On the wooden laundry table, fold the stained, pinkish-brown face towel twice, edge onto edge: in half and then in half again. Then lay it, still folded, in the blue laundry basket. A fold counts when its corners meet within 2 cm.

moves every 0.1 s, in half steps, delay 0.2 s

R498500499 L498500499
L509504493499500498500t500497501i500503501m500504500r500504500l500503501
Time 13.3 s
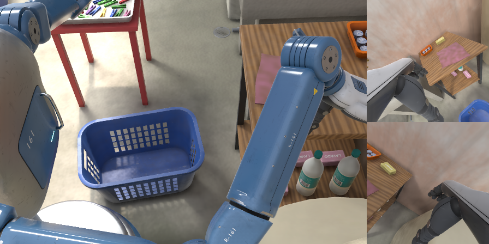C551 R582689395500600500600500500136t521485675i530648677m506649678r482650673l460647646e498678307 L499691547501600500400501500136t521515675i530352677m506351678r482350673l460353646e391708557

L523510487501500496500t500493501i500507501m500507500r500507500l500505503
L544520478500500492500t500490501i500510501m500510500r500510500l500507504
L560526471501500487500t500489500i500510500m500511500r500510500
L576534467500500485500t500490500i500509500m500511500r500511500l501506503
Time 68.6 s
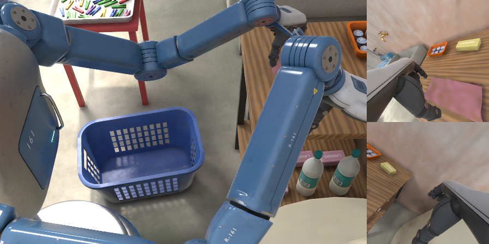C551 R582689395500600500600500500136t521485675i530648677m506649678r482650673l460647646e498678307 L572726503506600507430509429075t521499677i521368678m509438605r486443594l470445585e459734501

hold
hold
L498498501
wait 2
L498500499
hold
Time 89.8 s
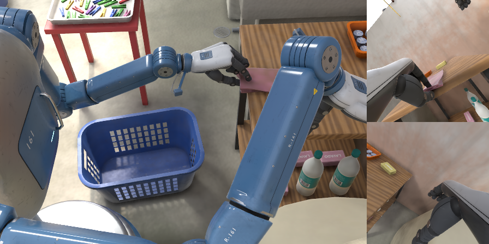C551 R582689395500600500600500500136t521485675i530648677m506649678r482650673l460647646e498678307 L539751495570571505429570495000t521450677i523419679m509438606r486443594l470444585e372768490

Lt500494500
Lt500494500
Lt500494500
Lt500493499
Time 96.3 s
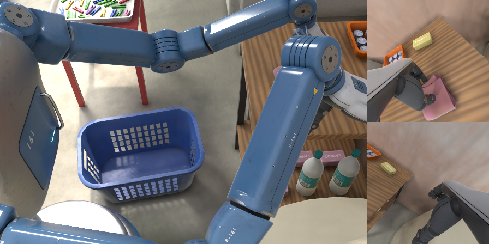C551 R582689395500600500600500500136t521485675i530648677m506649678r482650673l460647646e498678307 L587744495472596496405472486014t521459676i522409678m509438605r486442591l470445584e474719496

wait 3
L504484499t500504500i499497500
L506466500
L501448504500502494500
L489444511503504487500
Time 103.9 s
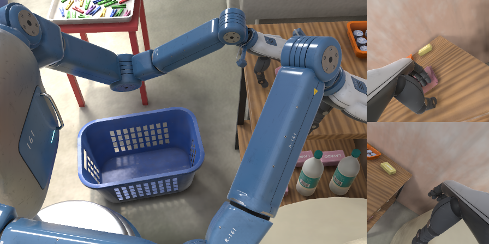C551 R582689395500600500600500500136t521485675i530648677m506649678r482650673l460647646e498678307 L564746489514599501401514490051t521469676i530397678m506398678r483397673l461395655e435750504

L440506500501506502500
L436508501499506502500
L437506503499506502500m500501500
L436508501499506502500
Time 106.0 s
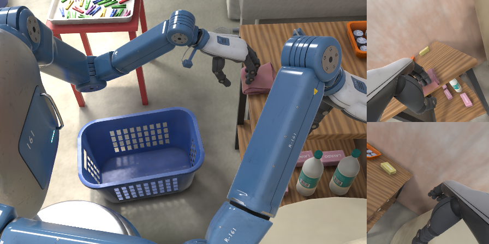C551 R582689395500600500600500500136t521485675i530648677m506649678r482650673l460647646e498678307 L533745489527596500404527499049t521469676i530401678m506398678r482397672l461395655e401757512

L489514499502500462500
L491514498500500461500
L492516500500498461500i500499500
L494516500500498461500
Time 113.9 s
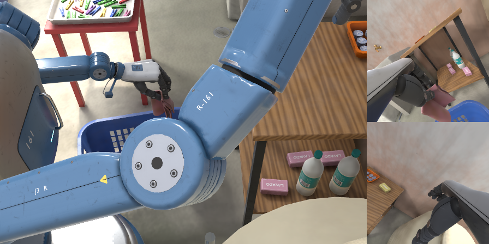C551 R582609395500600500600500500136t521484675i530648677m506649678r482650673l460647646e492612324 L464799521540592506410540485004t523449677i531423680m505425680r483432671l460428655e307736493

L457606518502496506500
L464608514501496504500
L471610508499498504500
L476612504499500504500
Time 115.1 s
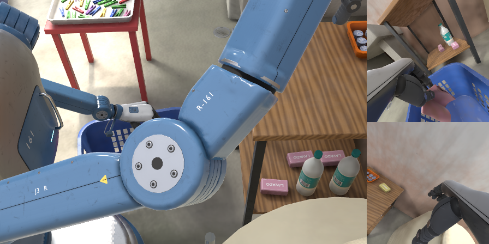C551 R582609395500600500600500500136t521484675i530648677m506649678r482650673l460647646e492612324 L449867526532595506407533482004t522450677i531423679m505425679r483432671l460428655e322743503

L495572495499500504500
L496548499
L498524501501500504500
hold
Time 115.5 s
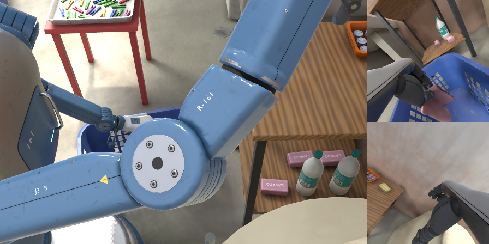C551 R582609395500600500600500500136t521484675i530648677m506649678r482650673l460647646e492612324 L448884526531595505407531482004t523450677i531423679m505425679r483432671l460428655e334749506

hold
hold
R498500499
hold
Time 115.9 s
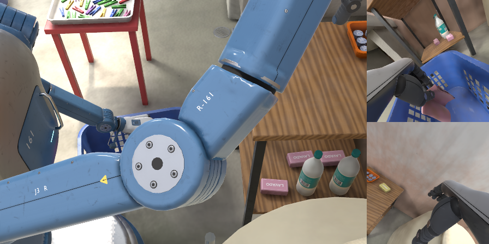C551 R582609395500600500600500500136t521484675i530648677m506649678r482650673l460647646e492612323 L448886526530595505406530482004t523450677i531424679m505425679r483432671l460428655e336751505

L499500498
hold
hold
L500502500
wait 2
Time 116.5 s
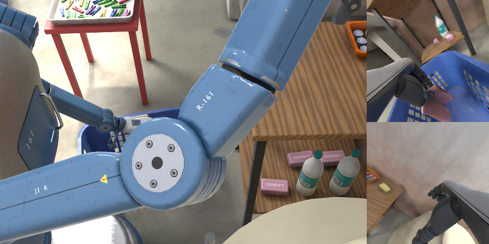C551 R582609395500600500600500500136t521484675i530648677m506649678r482650673l460647646e492612324 L448886526529595505406530482004t523450677i531424679m505425679r483432671l460428655e336751505

hold
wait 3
L517496508499508498500
L536494517499520498500
L555490528500528500500
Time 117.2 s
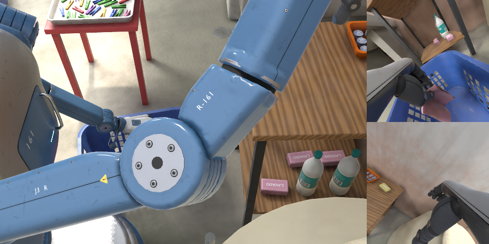C551 R582609395500600500600500500136t521484675i530648677m506649678r482650673l460647646e492612324 L448886526530595505406530482004t523450677i531424679m505425679r483432671l460428655e336751505

L560492531499534502500
R497500497 L563488534498536501500
L562488537498536501500
L552490531499532502500
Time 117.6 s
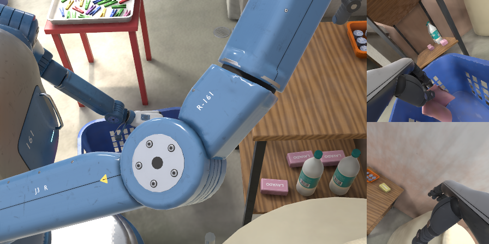C551 R582609395500600500600500500136t521484675i530648677m506649678r482650673l460647646e492612324 L459885530531595499405531501004t523450677i531423680m505425679r483432671l461428655e351746522

L542490526501524502500
L523494515501514502500
R495500497 L509496504498506501500
hold
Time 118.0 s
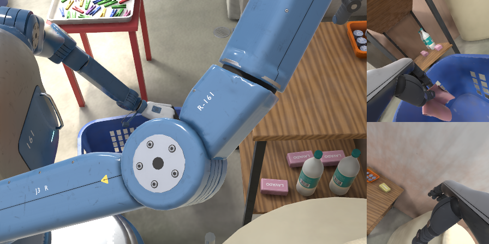C551 R582609395500600500600500500136t521484675i530648677m506649678r482650673l460647646e492612323 L469883536530595493407531520004t524449677i531423680m505426679r483432671l461428655e372740535

hold
hold
L499500498
hold
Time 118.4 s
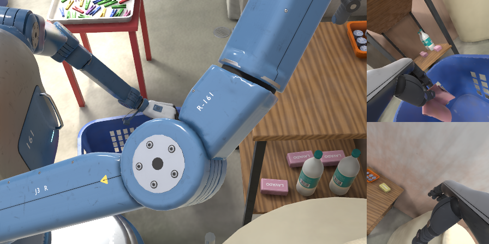C551 R582609395500600500600500500136t521484675i530648677m506649678r482650673l460647646e492612323 L469883536530595492407531521004t524449677i531423680m505426679r483432671l461428655e374739536

R497504497 L499504498
R497514497e499512498 L499514498e505512503
R497528497e498526501 L499528498e503526503
R499542496e499540502 L499540502e501540504
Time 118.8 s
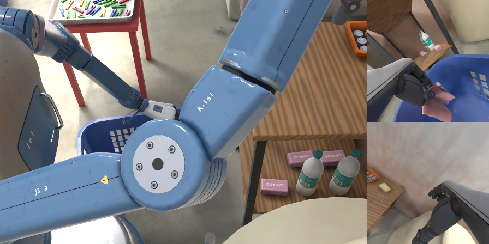C551 R582610395500600500600500500136t521484675i530648677m506649678r482650673l460647646e492612323 L469884536530595492407531521004t524449677i531423680m505426679r483432671l460428655e374739535

R498550499e502550499 L498550501e503548497
R497556497e505554495 L500556500e508554492
R497552497e503550497 L501552498e507552494
R499546496e500546500 L500544500e502544499
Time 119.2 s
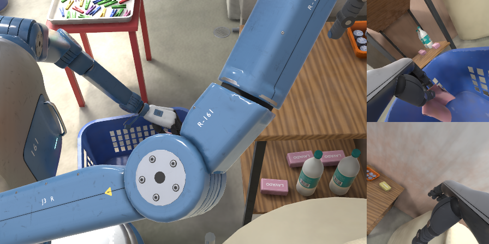C551 R582619395500600500600500500136t521484675i530648677m506649678r482650673l460647646e492620323 L469893536530595492407531521004t524449677i531423680m505426679r483432671l461428655e375747535

R496542499e501544504 L498542501e501542502
R496544499e501544502 L498544501e500544500
R498546499e501546502 L500544500e500544500
R499544496e501544502 L500542500e501544502
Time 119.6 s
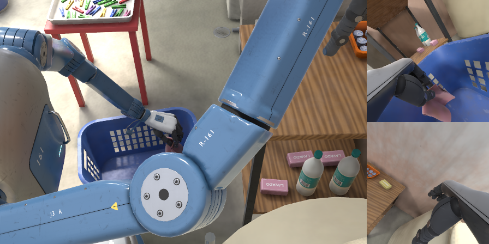C551 R582628395500600500600500500136t521484675i530648677m506649678r482650673l460647646e492629322 L469902536530595492407531521004t524450677i531423680m505426679r483432671l461428655e376757535

R497542497e501544502 L498542501e501542502
R497540497e501542502 L498542499e499542502
R498542499e501544502 L500542500e499542502
R498544499e501546502 L500544500e502544499
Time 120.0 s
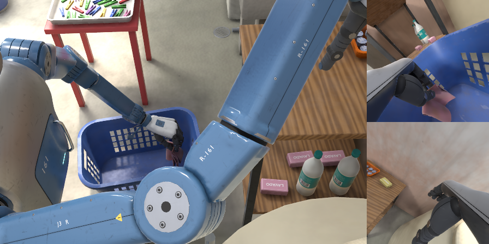C551 R582637395500600500600500500136t521484675i530648677m506649678r482650673l460647646e492638322 L469911536530595492407531521004t524450677i531423680m505426679r483432671l460428655e376766535

R498544499e501544502 L500542500e500542500
R497538497e499540502 L499538498e497540503
R497528497e496534507 L500528500e491532511
R497516497e498520507 L498516501e494520508
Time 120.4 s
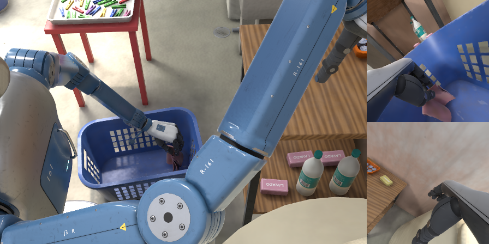C551 R582646395500600500600500500136t521484675i530648677m506649678r482650673l460647646e492647322 L469920536530595492407531521004t524449677i531423680m505426679r483432671l461428655e376775534

Le499506504
hold
hold
L501502498
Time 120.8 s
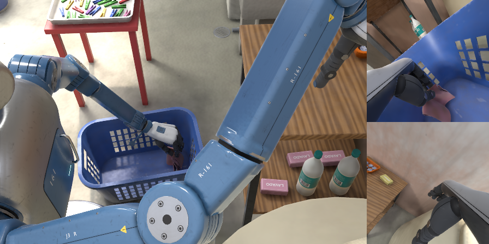C551 R582649395500600500600500500136t521484675i530648677m506649678r482650673l460647646e492651323 L469923536530595492407531521004t524450677i531423680m505426679r483432671l461428655e374779536

hold
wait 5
L488504495
L478506487502500499500
L470510481
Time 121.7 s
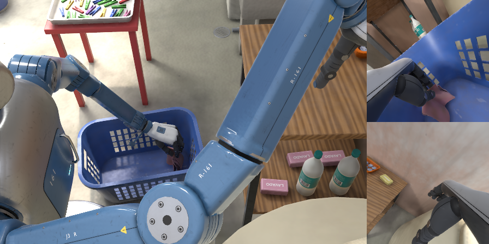C551 R582649395500600500600500500136t521484675i530648677m506649678r482650673l460647646e492652323 L469923536530595492407531521004t524449677i531423680m505426679r483432671l461428655e375779536

L468510482
L469512484502502499500
L467514484
L470516481
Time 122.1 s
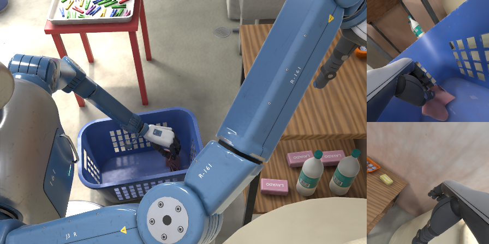C551 R582649395500600500600500500136t521484675i530648677m506649678r482650673l460647646e492652323 L464925533530595493407531521004t524449677i531423680m505426679r483432671l461428655e371780534

L468516482t500472490
L470516481
L470518483
L473518485
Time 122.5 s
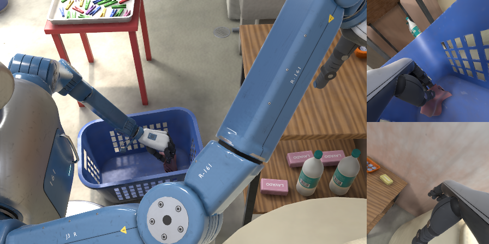C551 R582649395500600500600500500136t521484675i530648677m506649678r482650673l460647646e492652323 L458928530530595493407531522004t525449677i531423680m505426679r483432671l461428655e367781532

L475516486
L485510492
hold
hold
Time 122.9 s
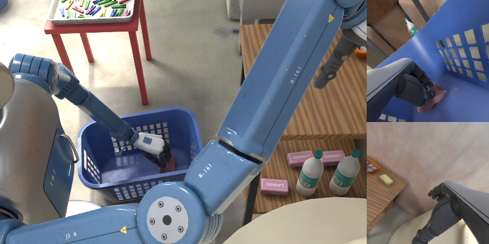C551 R582649395500600500600500500136t521484675i530648677m506649678r482650673l460647646e492652323 L452931526530595493407531522004t525449677i531423680m505426679r483432671l461428655e364783529

hold
L487498491
L474496482
L466496476
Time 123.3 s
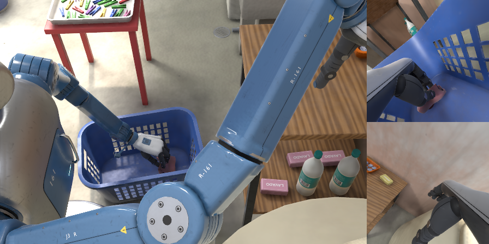C551 R582649395500600500600500500136t521484675i530648677m506649678r482650673l460647646e492652323 L452931526530595493407531522004t525449677i531423680m505426679r483432671l460428655e364784529

L468496476
L468496476
L469498477
L482498486
